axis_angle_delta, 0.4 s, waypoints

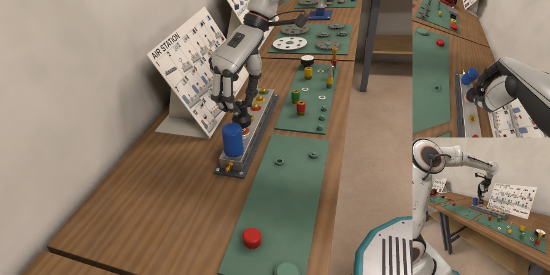R 662 69 133, 0 0 -100, 57 82 0, 26, tips 21 43 176, 33 90 178, 8 90 177, -14 61 80, -31 59 72. Base. Camera 396 801 598, 38 -72 -58, -92 -37 -13

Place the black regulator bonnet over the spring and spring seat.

position: 0.0 0.1 -2.6; gripper: 1.2; thumb: 0.3 2.5 -0.8; index: -0.2 -1.4 -0.4; middle: 0.0 -1.2 -0.5; ring: -0.1 0.0 -0.1; little: 0.1 0.0 0.0
base: 0.0 0.0 0.0
